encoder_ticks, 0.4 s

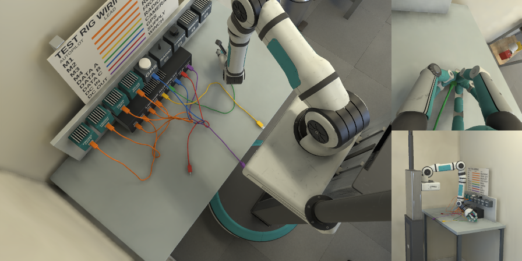R joints 18 73 112 34 -53 112, 506 -260 880, 44 -61 -66, -89 -39 -23, 7, tips 0 -11 139, 6 -3 137, 6 8 139, -3 14 141, -12 -11 141. Torso joints 918. Base. Camera 192 420 2126, 16 -24 -96, -79 -61 2
2249,2878,3326,2437,1441,3317,7,0,-11,139,6,-3,137,6,8,139,-3,14,141,-12,-11,141,918,0,0,2048

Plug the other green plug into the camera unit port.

2247,2811,3395,2386,1433,3315,0,0,-2,133,-6,2,127,-5,-7,126,5,-6,126,8,4,125,918,0,0,2048
